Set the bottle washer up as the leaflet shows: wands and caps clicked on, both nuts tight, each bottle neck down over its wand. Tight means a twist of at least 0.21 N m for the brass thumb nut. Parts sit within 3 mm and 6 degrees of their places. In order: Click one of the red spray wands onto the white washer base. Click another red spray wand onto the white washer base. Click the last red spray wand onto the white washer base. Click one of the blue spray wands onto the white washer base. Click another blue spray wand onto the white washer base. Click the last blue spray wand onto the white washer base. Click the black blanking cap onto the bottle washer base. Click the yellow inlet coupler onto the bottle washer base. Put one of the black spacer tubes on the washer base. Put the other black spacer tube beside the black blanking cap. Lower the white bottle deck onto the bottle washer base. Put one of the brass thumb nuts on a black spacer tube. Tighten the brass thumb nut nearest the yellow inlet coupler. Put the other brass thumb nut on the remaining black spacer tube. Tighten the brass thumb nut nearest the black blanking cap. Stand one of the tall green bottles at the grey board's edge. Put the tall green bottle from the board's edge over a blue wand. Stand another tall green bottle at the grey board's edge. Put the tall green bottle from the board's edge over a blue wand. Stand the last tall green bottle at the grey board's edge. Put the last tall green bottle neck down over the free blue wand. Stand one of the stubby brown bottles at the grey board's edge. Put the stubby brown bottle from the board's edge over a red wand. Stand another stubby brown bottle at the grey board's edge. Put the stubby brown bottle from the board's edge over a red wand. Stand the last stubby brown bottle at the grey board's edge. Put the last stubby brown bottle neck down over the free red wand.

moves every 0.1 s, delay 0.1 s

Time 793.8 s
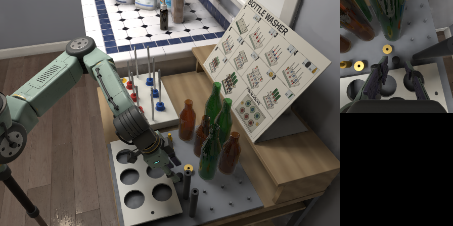C545 R508678371543590506512500401042e435624445

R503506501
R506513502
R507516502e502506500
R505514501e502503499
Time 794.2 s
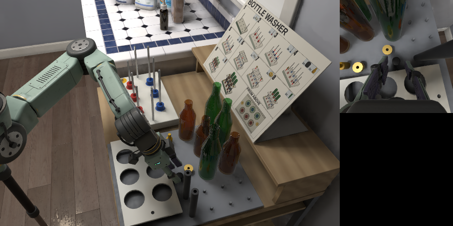C545 R510682372543590506512501401042e436627445

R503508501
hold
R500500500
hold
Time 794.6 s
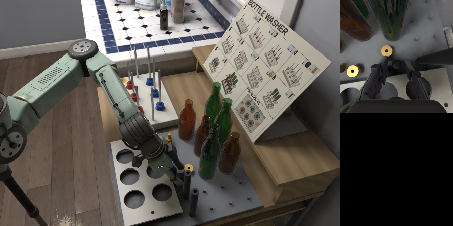C545 R511685372543590506512500401042e436627445

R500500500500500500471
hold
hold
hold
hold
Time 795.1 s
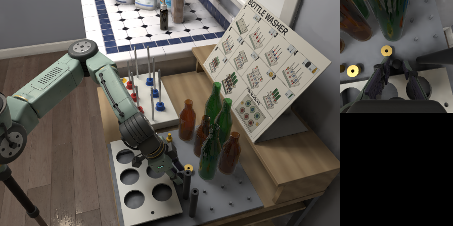C545 R511685372543590506512500401024e436627445

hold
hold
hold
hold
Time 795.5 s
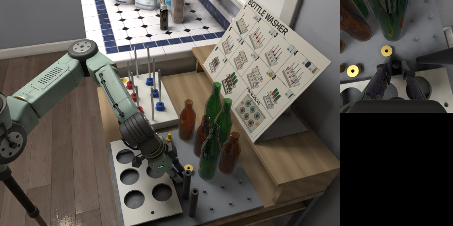C545 R511685372543590506512500401022e436627445

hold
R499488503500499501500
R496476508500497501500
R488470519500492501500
